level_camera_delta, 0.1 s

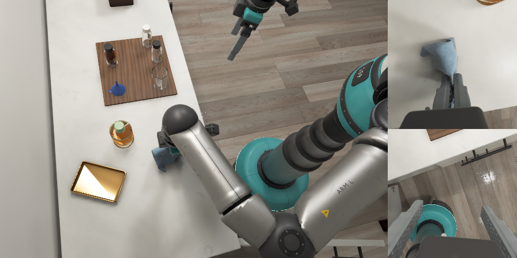R 170 552 507, -13 99 3, 18 0 98, 80. L 18 687 246, -4 99 13, -23 -13 96, 3. Camera 765, 10 91 40, 99 -11 0

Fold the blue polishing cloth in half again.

R500500500 L498501504497500499497
